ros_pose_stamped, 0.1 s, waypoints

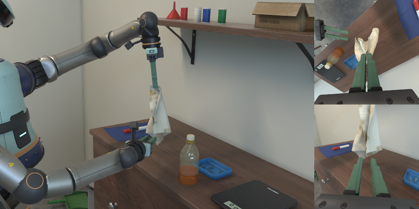R 491 238 110, 11 99 -11, 99 -11 1, 18. L 484 333 288, 13 1 -99, -21 98 -2, 2. Camera 727 -935 581, -17 95 -28, 98 19 3
right_pose: {position: {x: 0.4907, y: 0.2376, z: 0.1100}, orientation: {x: -0.554, y: -0.496, z: -0.500, w: 0.443}}
right_gripper: {position: 0.0180}
left_pose: {position: {x: 0.4837, y: 0.3332, z: 0.2880}, orientation: {x: -0.108, y: 0.992, z: -0.002, w: 0.065}}
left_gripper: {position: 0.0025}

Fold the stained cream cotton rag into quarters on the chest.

right_pose: {position: {x: 0.4905, y: 0.2379, z: 0.1099}, orientation: {x: -0.559, y: -0.497, z: -0.496, w: 0.440}}
left_pose: {position: {x: 0.4847, y: 0.3330, z: 0.2887}, orientation: {x: -0.115, y: 0.991, z: -0.002, w: 0.063}}
left_gripper: {position: 0.0052}
